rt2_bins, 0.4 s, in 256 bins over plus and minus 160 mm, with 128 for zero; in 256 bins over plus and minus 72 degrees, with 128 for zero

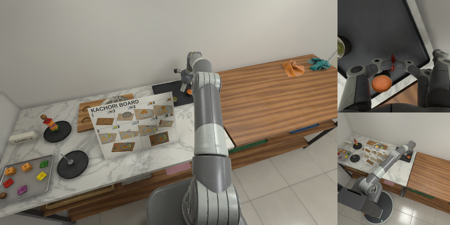R 843 -221 38, 24 11 -96, 82 -56 15, 2, tips 0 -15 158, 30 107 171, 0 10 161, -30 107 171. Base. Camera 14 134 828, 61 -18 -77, -28 -96 0

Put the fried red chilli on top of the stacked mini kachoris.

0 118 201 146 128 127 137 255 128 128 128 128 130 127 128 128 128 128 130 127 128 128 128
